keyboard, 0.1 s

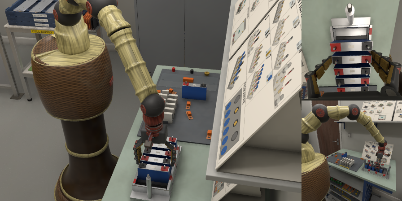R -28 1055 1023, 0 100 0, -98 0 22, 119. Base. Camera 1136, -3 59 80, 100 4 0

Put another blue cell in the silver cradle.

> z12
